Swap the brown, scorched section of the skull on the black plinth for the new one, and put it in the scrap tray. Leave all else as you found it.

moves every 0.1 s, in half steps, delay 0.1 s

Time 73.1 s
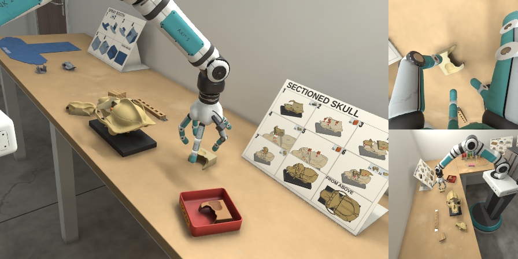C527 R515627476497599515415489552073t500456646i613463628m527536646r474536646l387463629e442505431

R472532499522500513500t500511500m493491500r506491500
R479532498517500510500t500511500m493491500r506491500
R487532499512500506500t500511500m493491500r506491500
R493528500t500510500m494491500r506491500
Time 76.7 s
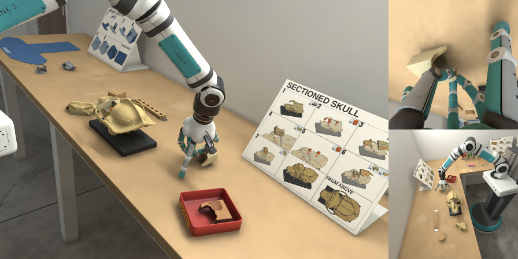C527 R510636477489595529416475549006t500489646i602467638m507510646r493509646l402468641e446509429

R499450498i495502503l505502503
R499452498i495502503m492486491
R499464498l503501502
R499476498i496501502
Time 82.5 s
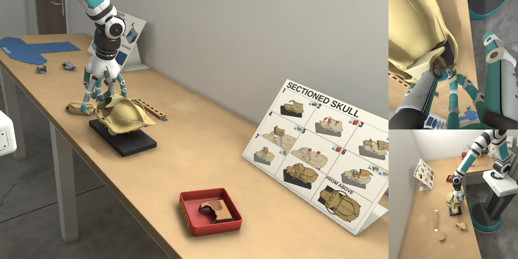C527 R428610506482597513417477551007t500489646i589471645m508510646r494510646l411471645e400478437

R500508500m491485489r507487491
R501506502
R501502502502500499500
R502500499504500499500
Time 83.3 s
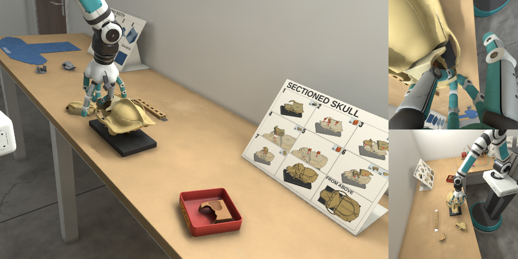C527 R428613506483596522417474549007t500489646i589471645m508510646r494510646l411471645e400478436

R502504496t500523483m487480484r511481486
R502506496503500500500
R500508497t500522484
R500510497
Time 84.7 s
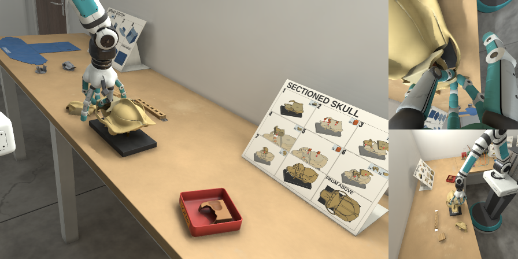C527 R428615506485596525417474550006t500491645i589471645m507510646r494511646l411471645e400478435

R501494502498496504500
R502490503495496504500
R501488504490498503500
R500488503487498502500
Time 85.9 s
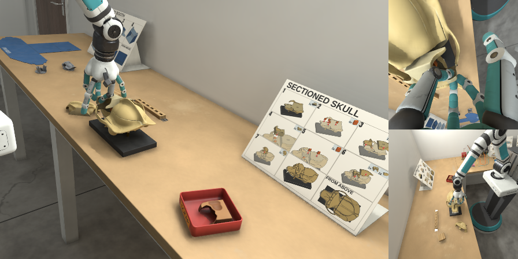C527 R428611507483598514417479551007t500490646i589471645m507510646r494510646l411471646e400478437

hold
hold
R499496498500500503500
R498496497502502506500
R499494496504504509500
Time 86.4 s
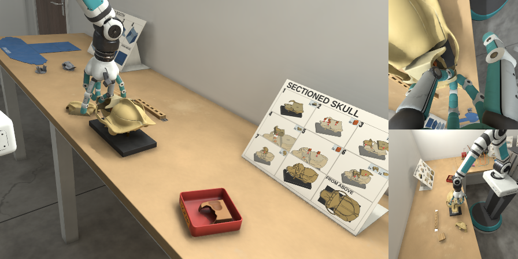C527 R428611507481597514418477552007t500490646i589471645m507510646r494510646l412471646e400478437

R502492496505506514500
R502494496505504516500
R502498496505502514500
R502502496503502508500
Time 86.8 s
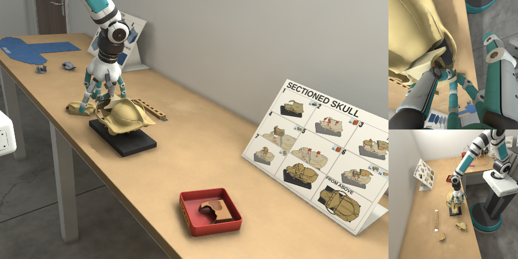C527 R428610507472594519422466553007t500490646i589471645m507510646r494510646l412471646e403479437

R502504496501502504500
R500506497501500502500m492486490r508488491l499500499
R500506497
hold
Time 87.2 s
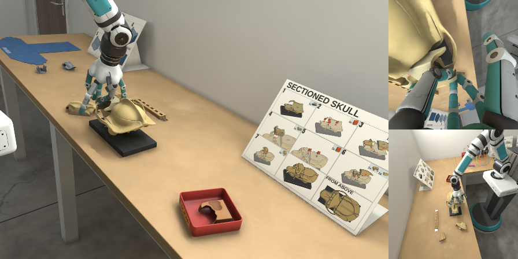C527 R428612507471594520423465553007t500490646i589471645m507510646r494510646l411472645e404480437

Rt500520486m491484489r510486490
Rt500522484m490482487r511485488
Rt500524482m489481486r512483487
hold
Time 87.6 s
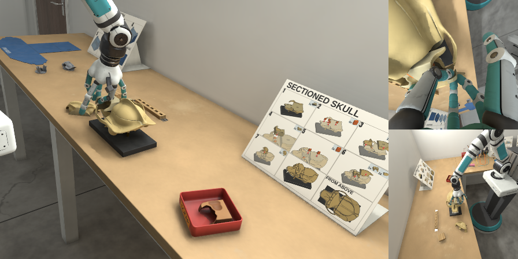C527 R428612507471594520423465553006t500490646i589471645m507510646r494510646l411472645e404480437

R500500497500500503500
Rr511483487
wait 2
R500500497
R502498496498498501500
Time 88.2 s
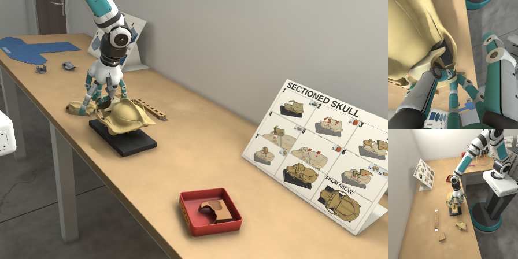C527 R428612507471593520423464553006t500490646i589471645m507510646r494510646l411472645e404480437

R502500496
R502502496
R499504496
hold
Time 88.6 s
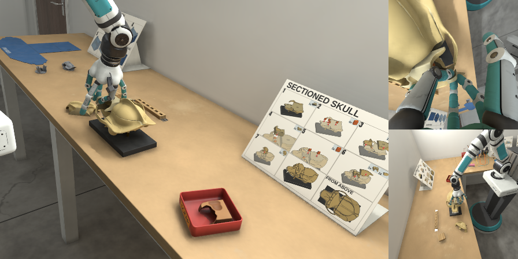C527 R429612506471594520422465552006t500490645i589471645m507510646r494510646l411473645e405480437

hold
hold
R500496497
R500490497498500501500
R500484497500500500500
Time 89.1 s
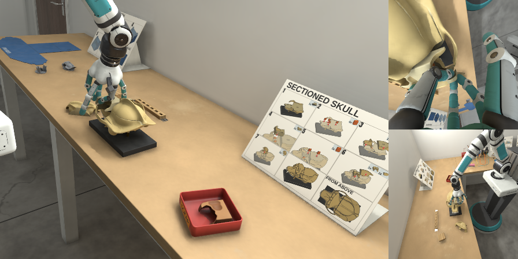C527 R429612506471594520422465552006t500490646i589471645m507510646r494510646l411472645e404480437

R499482496t500519486m492484489r508487491l501500501
R498478494503500500500t500518488m493486491r507489493
R498474494503500498500
R498466494505500496500
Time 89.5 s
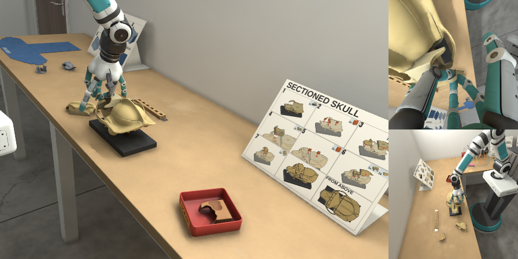C527 R428607506472594521422465552007t500490646i589471645m508510646r494510646l411472645e402478434

R499460496506500495500
R502452496505500494500
R510444493505500494500
R534440485504498495500
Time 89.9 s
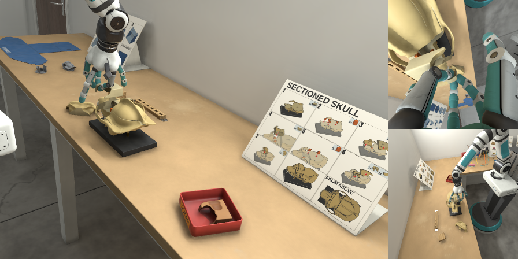C527 R429597506476594525421466550007t500490646i589471645m508510646r494510646l412472646e397473427

R558442477502496499500
R579458472500496500500
R590476466500496500500r507488492
R593488464499496498500t500521486m492484489r508486491l499499499
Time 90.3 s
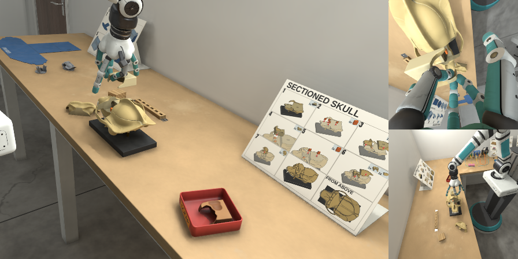C527 R442588501476594525419466548007t500490646i589471645m508510646r494510646l412472646e398473424

R596494465499496498500t500519487m492484490r508487492
R596502465499494498500t500521486m492484489r508487491
R593510464t500518487m493485490r507488492
R590520466500496500500
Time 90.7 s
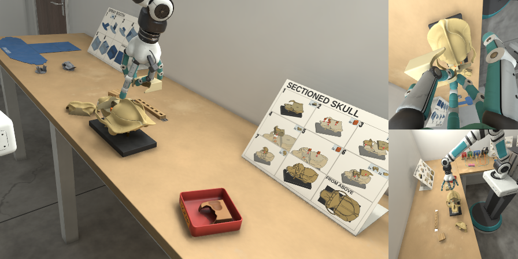C527 R463588494475594523417467545007t500490646i589471645m508510646r494510647l411471645e408476425

R588530468499496498500
R584542468499496498500m493486491
R577550470499496498500t500521485m491484489r508487490
R573560474t500523483m490482487r509485489
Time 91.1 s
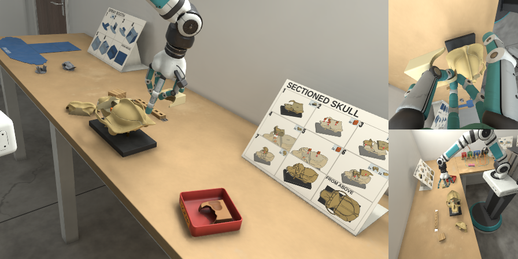C527 R484597486474594522416467543007t500490645i589471645m508510646r494510646l411471645e424486428

R568568475499498498500t500525482m489481486r510483488
R564572475499496498500
R562572477
R559572476500498497500
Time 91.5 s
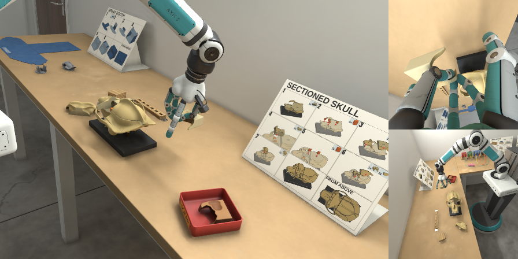C527 R497611481474594520415467541006t500490645i589471645m508510646r494510646l411471645e435496430

R556570479
R544566482502498499500
R529562489
R515554494
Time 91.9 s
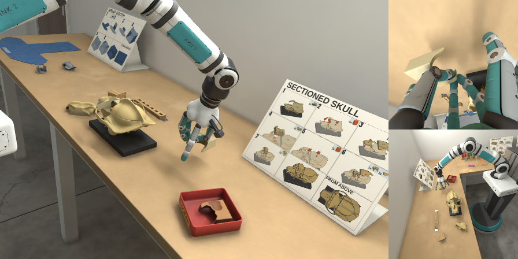C527 R509628477473594521414467539006t500490645i589471645m508510646r494510646l411471645e447512430

R505546496t500523483m490482487r509485489l501500501
R499538498t500518488m493486491r506489493
R497532500499500498500
R497522500
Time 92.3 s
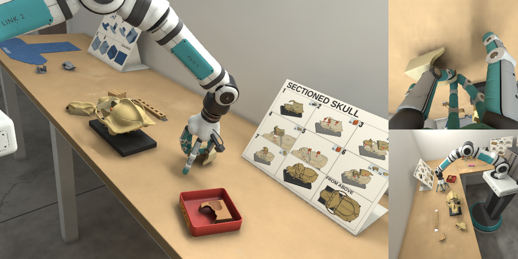C527 R509637477474594520414468539007t500490646i589471645m508510646r494510646l411471645e450518431

R497514500t500519487
hold
R496504498502500499500t500521485m491484489r508487491
Rt500523483m490482487r509485489
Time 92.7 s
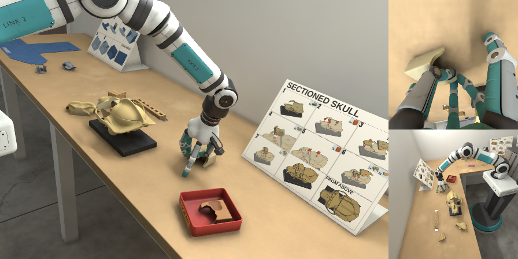C527 R510639477474595519414468540007t500490646i590472645m508510646r494510646l411471646e451519432

Rt500525481m489481486r510483488
Rt500520486i500499500m491485490r508487491
Rt500507496i500499500m497495497r503496497
Rt500499500i500501500m500501500r500501500
R498502497i499500500
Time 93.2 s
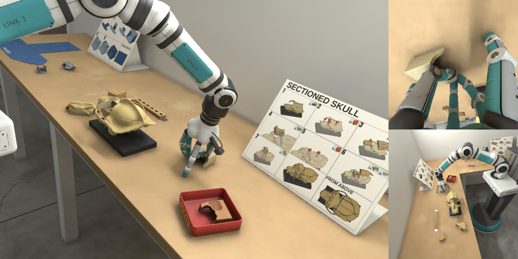C527 R509639477475595519414469540009t500489646i590472645m508511647r494511647l411471646e450519432

Rt500499500i499500500m501500500r499500500
Rt500500499i500499500m501500499r499501499
Rt500498499m502502499r498502499
Rt500493500i504497498m504506500r495506500l492498496
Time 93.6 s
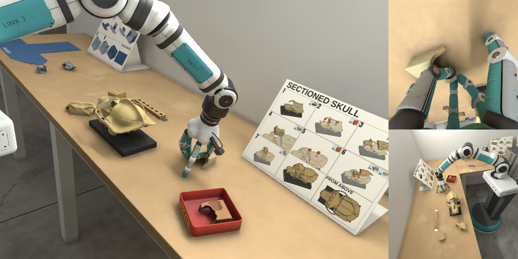C527 R510639477475595519414469540012t500486646i590473644m509512646r493512646l411471646e450519432

Rt500488500i512494494m506509500r494508500l487496492
Rt500491501i520491486m504506501r495506501l487496492
Ri515493489l487496491
Ri513495489r498501500l487496491
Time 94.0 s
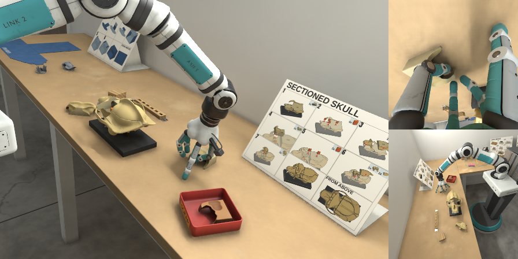C527 R509640477474595520414468539031t500476646i606465634m514519647r487519647l398467638e451519432

Ri507498494
Ri503500497l494498495
Rl497499497
hold
hold
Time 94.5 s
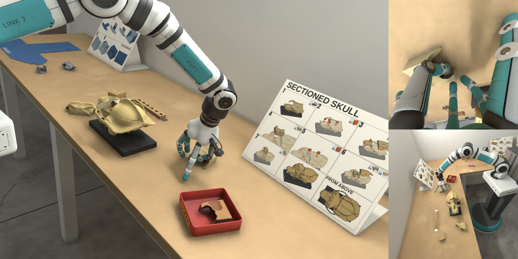C527 R509640477475595520414468539032t500475647i612464629m514519647r486519646l388463629e451519432

hold
R497498500502502499500
R497498500502504496500
R499496498502506493500
R499496498504510492500
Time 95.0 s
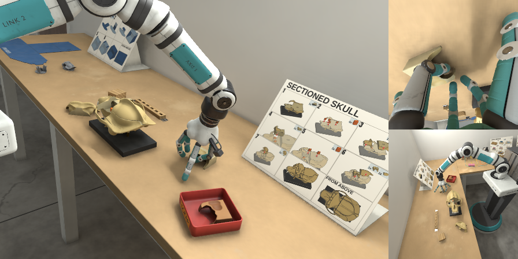C527 R509640477477595522414470541032t500475647i612464629m514519647r486519646l387463629e450517431

R496496498505512489500
R496496498506510488500
R497496500506508491500
R499496498504506495500
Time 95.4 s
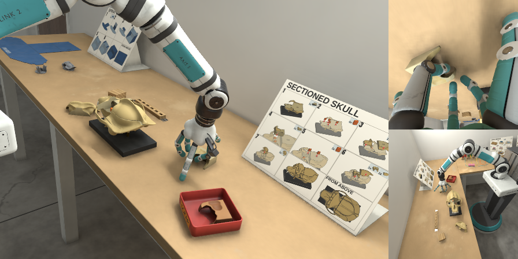C527 R509639477486595527415474546032t500476647i612464629m514519647r486519646l387463629e447512430

R499498498502504496500
hold
hold
hold
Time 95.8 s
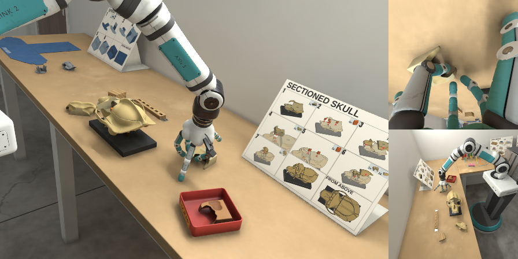C527 R510639477489595528416476548032t500476647i613463629m514519647r486519646l387463629e447511430

hold
R497498500502502499500
hold
Ri499500501
R499498498i500500501
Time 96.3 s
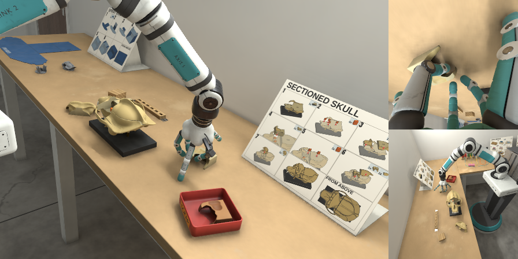C527 R509639477489595529416476549032t500476647i613463629m514519647r486519646l387463629e447510430

hold
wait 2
Ri501500499
R498498501
hold
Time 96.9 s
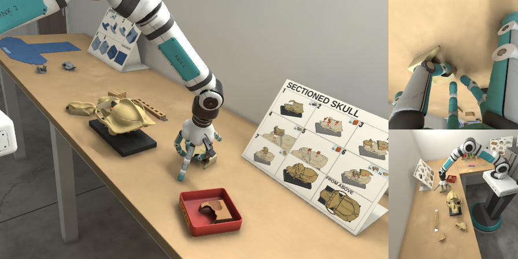C527 R510639477489595529416476549032t500475647i613463629m514519647r486519646l387463629e447510429

Ri499500500
R497498500i499500501
hold
R499498498t500502500m498498500
R502500496502494499500t500505500m496496500r502497501
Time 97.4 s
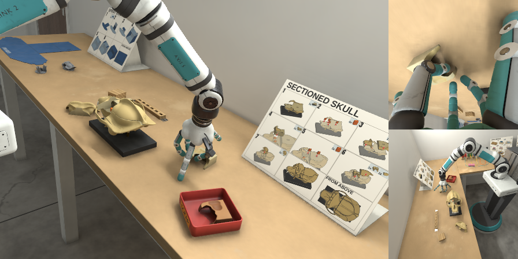C527 R509639478489595529416476549032t500476647i613463629m514519647r486519646l387463629e447511430

R505502496505490496500t500505500m496496500
Rt500505500m496495500r503496500
Rt500505500m497495500r504495500
Rt500505500m497495500r504495500
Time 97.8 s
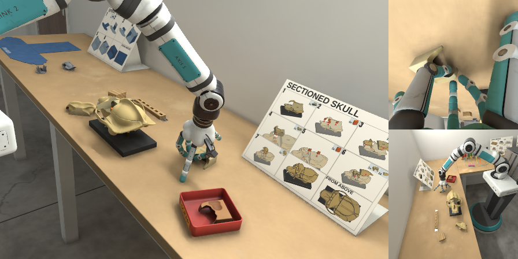C527 R510639477489595530414476545023t500481647i615464628m511515647r488516647l387463629e447511429

Rt500505500m496495500r503495500
Rt500505500m496495499r504495499
Rt500501499m499498499r504495499
Rt500500499r503497499
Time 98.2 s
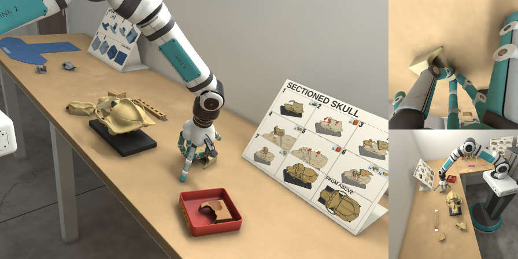C527 R510639477489595529414476545011t500486648i615464628m507511648r492511647l387463629e447511429

Rt500511494i497500503m494491494r505493495l502501502
R499500498t500521488i494501505m488484489r509487490l505502504
Rt500527482i492501507m485480484r512483485l506502505
Ri491501508l506502505
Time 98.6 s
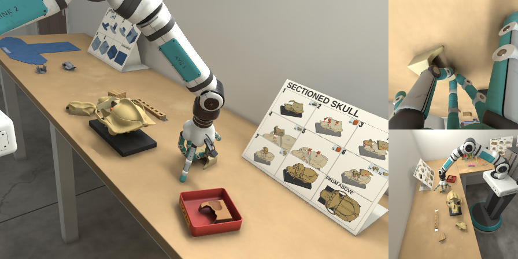C527 R510639477489595529414476545007t500488646i613465629m506510647r493509646l390465632e447511429

Ri490502508r513483485l506502505
R498498501t500524483m487479484l506502505
R498492501i492501506m488479484l506502504
R498484501l506502504
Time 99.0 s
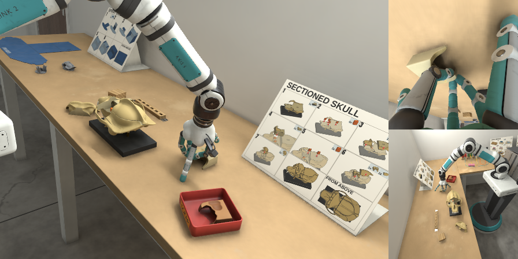C527 R510639477489595529414477545006t500488646i610466632m505510647r493509646l396466637e447511429

R498476501i494501505l507502504
R497462500i494502504l507502504
R497452500i494502504l507502504
R499448498i494502504l506502503
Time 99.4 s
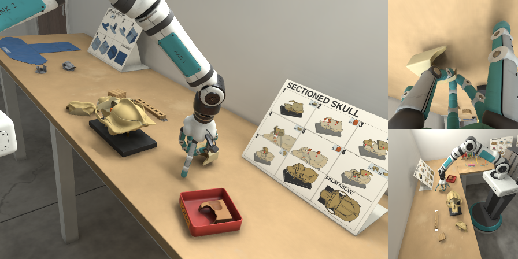C527 R510632477490595530414476545006t500488646i601467639m506510647r493509646l405469642e444506428

R499452498i493502504l505502503
R499464498
R500476500
Ri496501502r514484486
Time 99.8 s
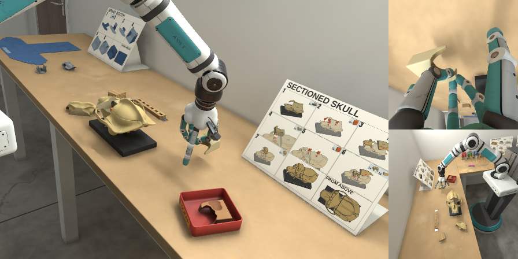C527 R510624477490595530414476545006t500488646i594469643m506510647r493509646l410471645e442502427

hold
R497498500
Ri498501501
R497496500
R491490502
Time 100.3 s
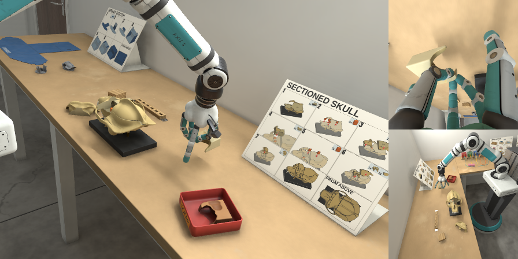C527 R510623477489595530414476545006t500488646i591470644m506510647r493509646l411471645e442502427

R481480504
R467468509
R455458513498500501500
R445448516
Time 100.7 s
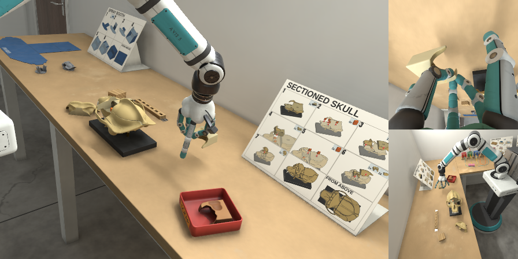C527 R506619479490595531414476545006t500488646i590471645m506510647r493509646l411471645e438498427

R435442520500500503500
R431438521500502503500
R429438522
R426442524500500503500i499500500m489478484
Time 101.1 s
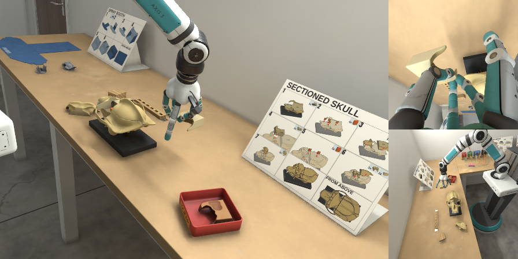C527 R493608483489595530414476545006t500488646i590471645m506510647r493509646l411471645e427488426

R422448525
R420456526500500503500
R416462527500502503500
R413472527498502504500
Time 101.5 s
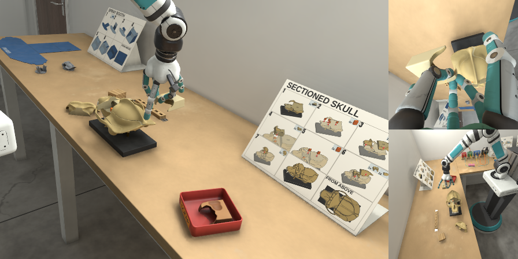C527 R477597489488595530415475546006t500488646i589471645m506509647r494509646l411471645e414479425

R411480528
R410488529500500503500
R410494529500500503500
R410500529500500503500
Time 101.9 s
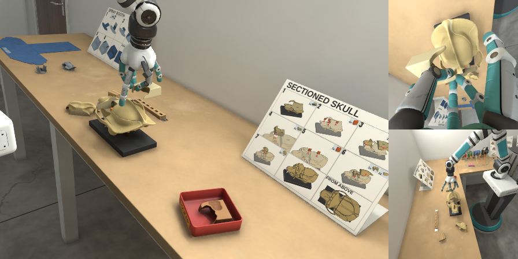C527 R455592497487595529416474547006t500488646i589471645m506509647r494509646l411471645e401473423

R411502528500500503500
R413506527500502503500
R419512525500502503500
R434520519
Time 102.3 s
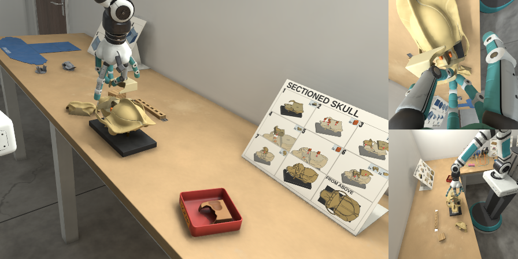C527 R435594504486595528417473548006t500488646i589471645m506509647r494509646l411471645e394472423

R455526513
R478524504
R492518499
R500508497
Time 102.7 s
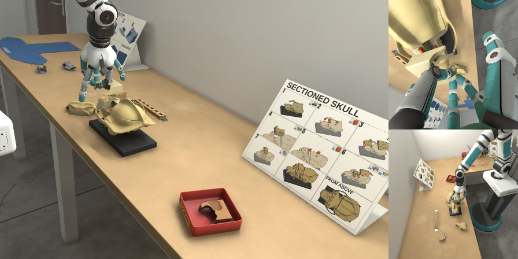C527 R427599507485595527417473549006t500488646i589471645m506509647r494509646l411471645e394472426

R500502497
hold
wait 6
R501498494
hold
